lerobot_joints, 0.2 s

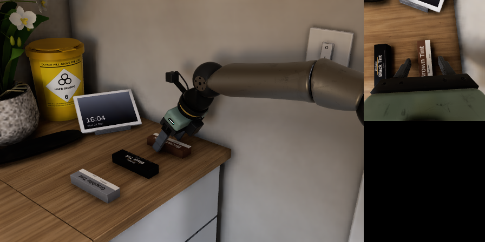R joints 6 39 5 63 -3 45 -2, 790 -33 26, 55 0 -84, 0 -100 0, 72. Torso joints 338. Camera 178 670 498, 57 -71 -41, -77 -63 1
{"j1.pos": 5.7, "j2.pos": 39.3, "j3.pos": 5.1, "j4.pos": 62.5, "j5.pos": -2.5, "j6.pos": 45.3, "j7.pos": -1.7, "grip.pos": 65, "t1.pos": 338.4}

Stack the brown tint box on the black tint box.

{"j1.pos": 5.6, "j2.pos": 39.3, "j3.pos": 5.0, "j4.pos": 62.5, "j5.pos": -2.6, "j6.pos": 45.3, "j7.pos": -1.6, "grip.pos": 29, "t1.pos": 338.4}
